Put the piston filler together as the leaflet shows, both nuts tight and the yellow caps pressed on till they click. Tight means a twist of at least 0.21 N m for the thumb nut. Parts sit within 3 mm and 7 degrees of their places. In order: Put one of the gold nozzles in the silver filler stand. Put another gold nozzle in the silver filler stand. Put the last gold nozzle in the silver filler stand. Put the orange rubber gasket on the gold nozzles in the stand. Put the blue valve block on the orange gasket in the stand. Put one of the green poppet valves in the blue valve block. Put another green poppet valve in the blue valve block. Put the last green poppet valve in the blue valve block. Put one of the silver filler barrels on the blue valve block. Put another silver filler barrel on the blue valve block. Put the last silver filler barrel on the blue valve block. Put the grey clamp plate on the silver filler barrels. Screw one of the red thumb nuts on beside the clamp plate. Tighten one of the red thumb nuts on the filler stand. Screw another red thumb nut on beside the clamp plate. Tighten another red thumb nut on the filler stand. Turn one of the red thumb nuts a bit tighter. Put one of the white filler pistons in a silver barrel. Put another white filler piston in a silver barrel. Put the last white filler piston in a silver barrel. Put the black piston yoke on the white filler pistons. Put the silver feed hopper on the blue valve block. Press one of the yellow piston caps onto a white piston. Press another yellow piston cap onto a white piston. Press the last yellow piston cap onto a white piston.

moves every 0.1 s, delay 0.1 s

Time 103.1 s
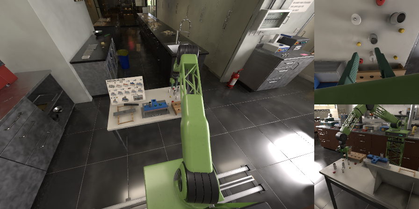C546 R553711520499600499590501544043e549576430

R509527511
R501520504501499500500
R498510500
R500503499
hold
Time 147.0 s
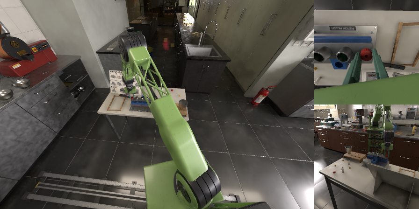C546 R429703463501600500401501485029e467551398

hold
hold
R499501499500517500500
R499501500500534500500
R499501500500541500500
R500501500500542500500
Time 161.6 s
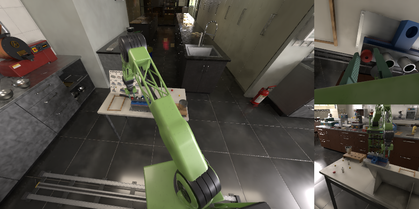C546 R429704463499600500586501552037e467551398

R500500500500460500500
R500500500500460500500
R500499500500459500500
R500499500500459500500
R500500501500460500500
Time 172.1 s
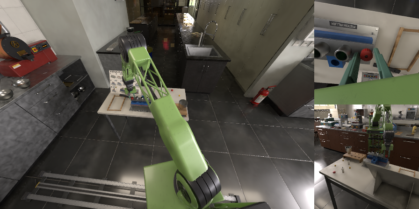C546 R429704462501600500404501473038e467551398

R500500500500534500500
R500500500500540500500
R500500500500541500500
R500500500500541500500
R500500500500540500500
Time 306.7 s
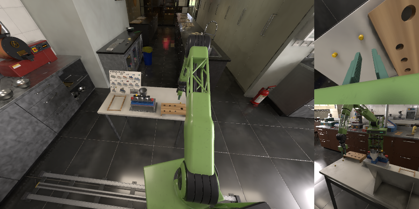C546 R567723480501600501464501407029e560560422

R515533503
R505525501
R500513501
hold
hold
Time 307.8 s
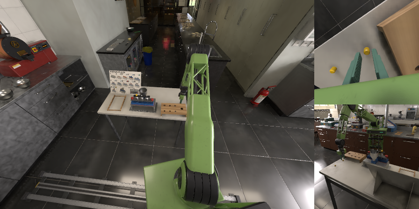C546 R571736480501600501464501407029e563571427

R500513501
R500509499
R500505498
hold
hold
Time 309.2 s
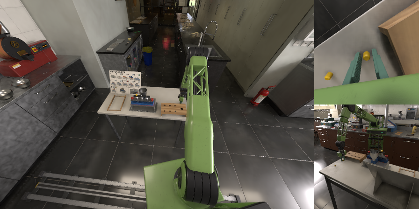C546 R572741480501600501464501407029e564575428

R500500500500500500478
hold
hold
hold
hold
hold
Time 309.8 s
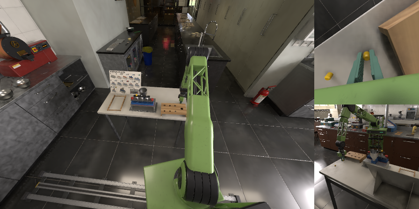C546 R572741480501600501464501407017e564575428

R500497500
R499485499
R497470499
R491458499
R483453499
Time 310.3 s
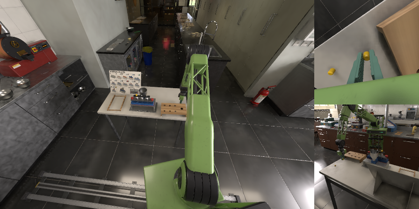C546 R570732480501600501464501407017e562565424

R471457494
R460464491
R453472490
R451477490
R451479491
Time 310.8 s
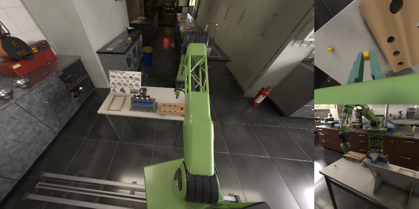C546 R551712476501600501464502407017e546548416

R450481492
R449482492
R449483492
R448482492
R446481492
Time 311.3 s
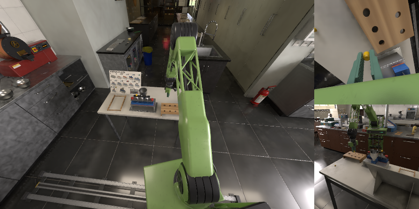C546 R523702471501600501464501407017e527539409

R447481492
R448480493
R448481492
R447482491
R448482491
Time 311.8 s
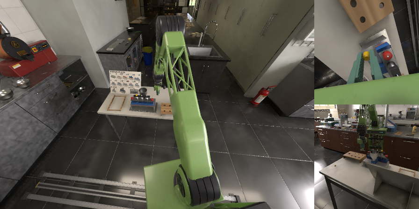C546 R495692466501600501464501407017e508533401

R450482491
R450482491
R450483491
R452490490
R457502491
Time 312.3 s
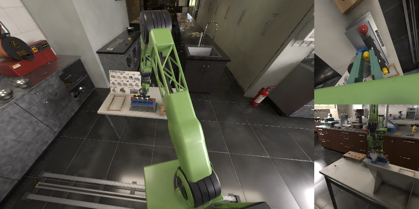C546 R467682461501600501464501407017e491529393

R472513495
R489518498
R499513499
hold
hold
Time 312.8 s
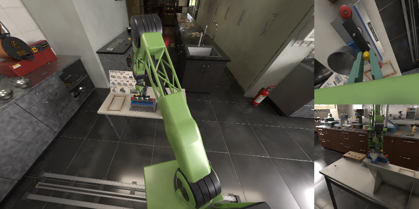C546 R457688459501600501464501407017e486533394

hold
hold
hold
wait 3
R500501500
R501503501
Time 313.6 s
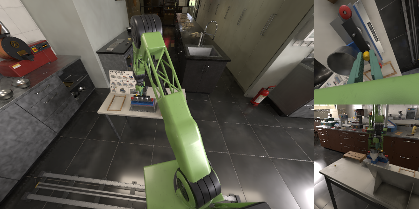C546 R457688459501600501464501407017e486533394

R501504501
R500505501
R500506500
R500506501
R500506501
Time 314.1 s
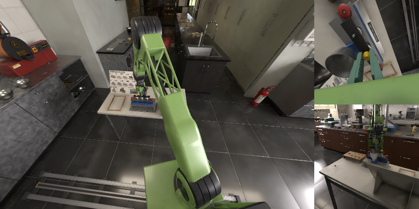C546 R457691459501600501464501407017e485535395

R500506500
R500506500
R500506501
R500508501
R500501500
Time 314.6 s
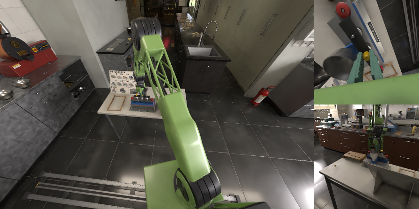C546 R457692460501600501464501407017e485536397

hold
hold
hold
hold
hold
R500501500500500500515
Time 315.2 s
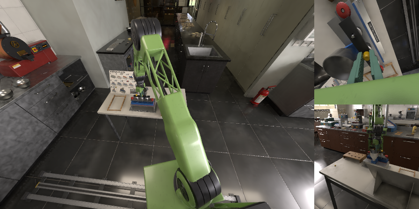C546 R457692460501600501464501407017e485536396

R500501500500500500512
hold
hold
R500499500
R500488501
R501474501
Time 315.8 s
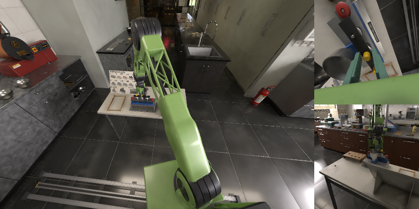C546 R457692459501600501464501407029e486535395

R515474507
R532484516
R543500523
R545511523
R544516523
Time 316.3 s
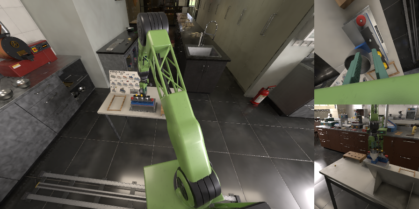C546 R471684467501600501464501407029e497533398

R545518523
R547516521
R548515520
R548516522
R547517522
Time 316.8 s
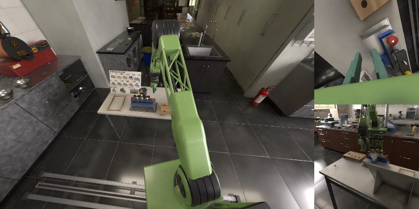C546 R496693479501600501464501407029e513541409

R546518523
R546518524
R546519524
R545520524
R545519523
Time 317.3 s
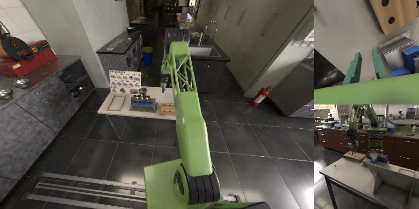C546 R522703492501600500464501407029e530553419

R545518522
R546517522
R545516522
R546517522
R545517522
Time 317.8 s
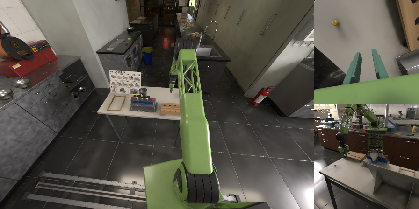C546 R546713504501600500464501407029e546567426

R544519522
R543522522
R539527519
R532532515
R519530508
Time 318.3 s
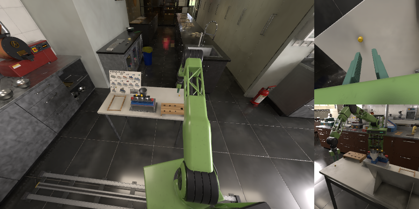C546 R569725515500600500464500407029e561585432

R507524503
R501513501
hold
hold
R500499499
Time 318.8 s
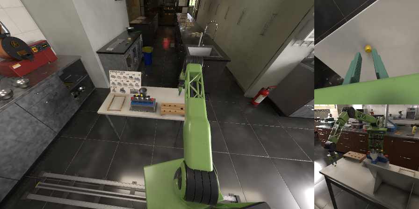C546 R573734517501600501464501407029e562591434

hold
hold
hold
R500503498
R500507495
R500511496
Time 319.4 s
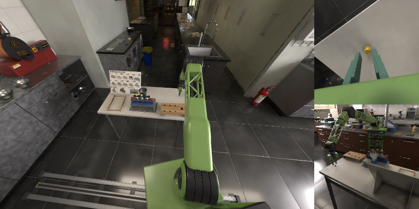C546 R573735516501600501464501407029e562591434

R499514499
R499514500
R500511499
R500506499
hold
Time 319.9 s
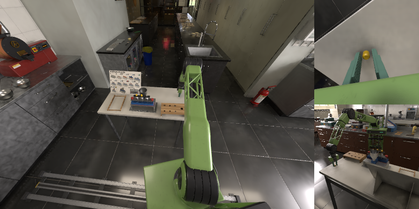C546 R573741515501600501464501407029e562595435

hold
hold
hold
R500500500500500500478
hold
hold
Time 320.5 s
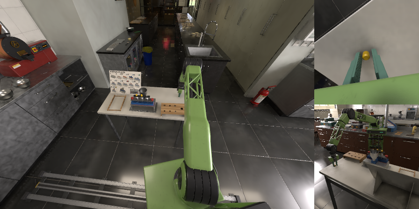C546 R572741515501600501464501407018e562595435

hold
hold
hold
R500498500
R498486499
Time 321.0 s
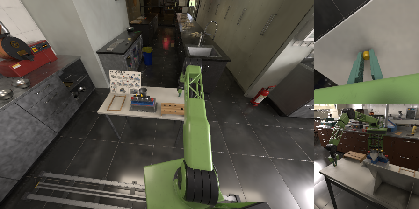C546 R572741515501600501464501407017e562595435

R493472497
R481466490
R469469483
R461473479
R458475477499500500500
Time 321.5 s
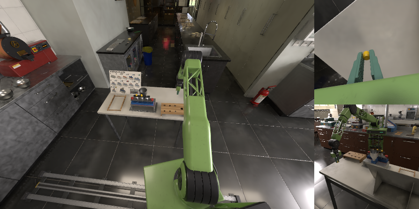C546 R560726509501600501464502407017e554577430

R456477477
R455477477
R455477477
R456478477
R458477476
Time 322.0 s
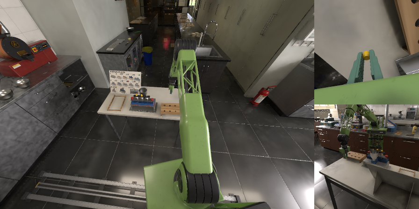C546 R536713496501600501464501407017e538560423

R459476475
R457477475
R455479476
R456478477
R458476478
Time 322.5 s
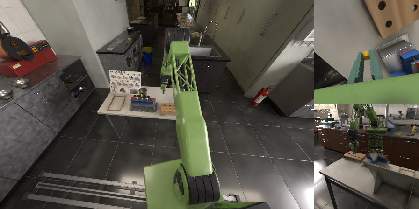C546 R513701483501600501464501407017e522545413

R459475479
R459476478
R458477476
R458478475
R458478475
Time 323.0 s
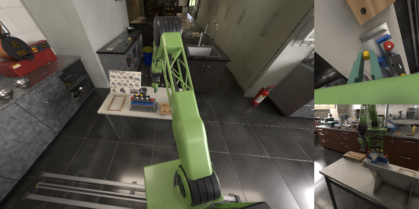C546 R490688470501600501464501407017e507533401

R459479476
R460489477
R464502480
R478513489
R493517497
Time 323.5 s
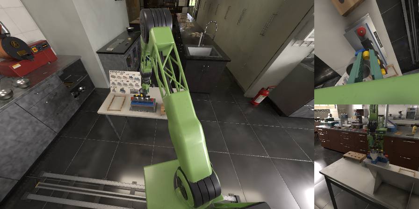C546 R471685459501600501464501407017e495529394

R500512500
hold
hold
hold
hold
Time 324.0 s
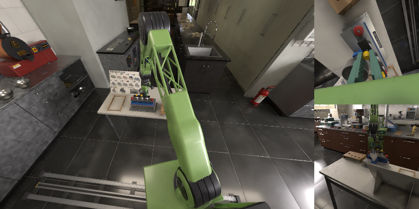C546 R471688459501600501464501407017e495530395

hold
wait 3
R500501500
R499503499
R499505499
R499506499
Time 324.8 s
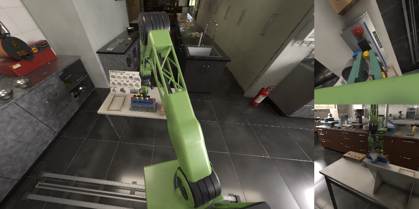C546 R471689459501600501464501407017e494531396

R500506500
R500506500
R500506500
R500506500
R500505500
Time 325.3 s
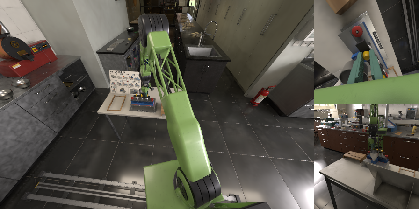C546 R471692459501600500464501407017e493533397

R500505500
R500507500
R500500500
hold
hold
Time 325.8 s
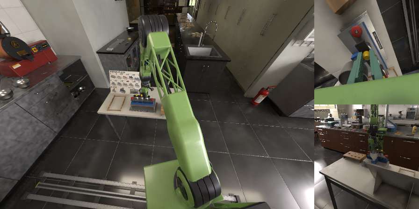C546 R471692458501600500464501407017e493533397

hold
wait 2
R500501501500500500514
R501501501500500500508
hold
R500500500500500500494
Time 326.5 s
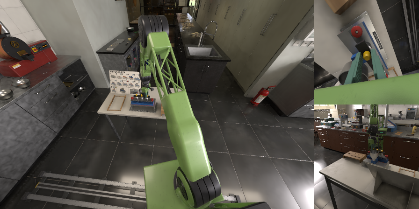C546 R471693459501600500464501407025e494533397

R500499500
R500493500
R501484500
R500476501
R498474501
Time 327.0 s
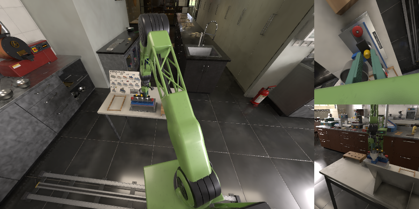C546 R471688459501600500464501407022e495530395

R498482500500500500505
R499493500
hold
R500500501500500500497
hold
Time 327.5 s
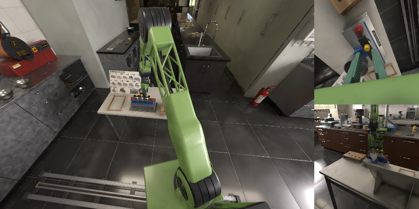C546 R470682459501600500464501407027e495527392

R500500500
hold
hold
R502488494500500500540
R503477489500500500540
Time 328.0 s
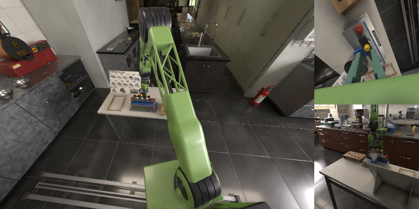C546 R471680458501600500464501407024e496525391

R504471485500500500540
R503476486500500500539
R503481490
R503485493
R502492497
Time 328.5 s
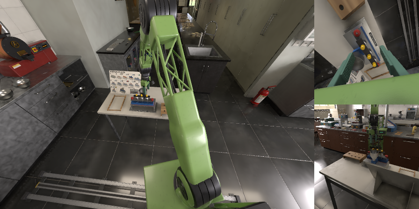C546 R472668452500600501464501407070e499515382

hold
hold
hold
hold
hold
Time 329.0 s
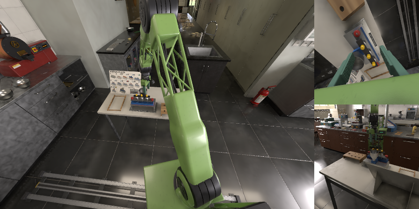C546 R473667452501600501464501407070e499515382

hold
hold
hold
hold
hold
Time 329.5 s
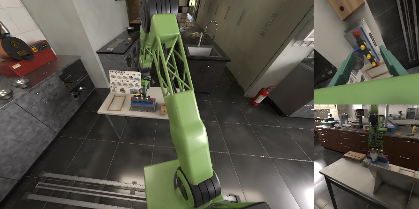C546 R473667452501600501464501407070e499515382

done
